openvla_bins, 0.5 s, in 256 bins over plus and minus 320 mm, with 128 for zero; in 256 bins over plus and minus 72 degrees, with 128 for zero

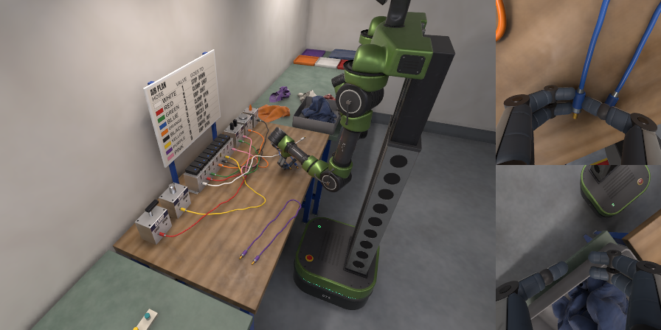R 625 -323 1779, 11 86 49, -86 33 -39, 27, tips 0 -22 129, 12 21 131, -12 21 130. L 222 12 1528, 6 77 63, 89 -33 32, 8, tips 0 12 127, 12 -12 130, -12 -13 130. Base. Camera 969, -3 -78 -62

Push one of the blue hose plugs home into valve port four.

128 128 128 128 128 128 55 128 128 128 128 128 128 128 128 128 112 104 107 150 119 166 0 128 128 128 128 128 128 128 128 128 128 128 128
